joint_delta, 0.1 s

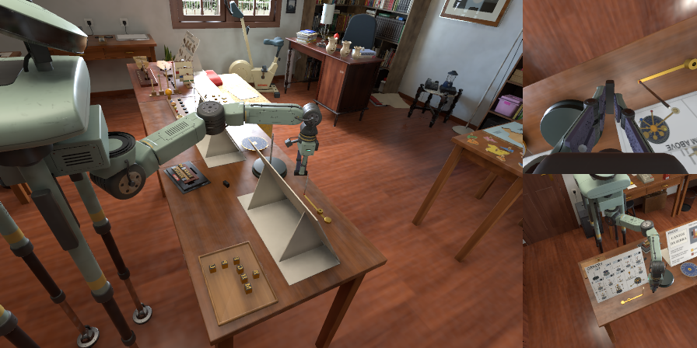R joints -31 100 94 57 -101 -92 -5, 888 28 85, 0 0 -100, -36 -93 0, 13. Torso joints 611. Base. Camera 307 -720 746, 37 71 -60, 90 -42 6

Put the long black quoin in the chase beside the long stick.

R510535491474478466513495 T499 B500500500
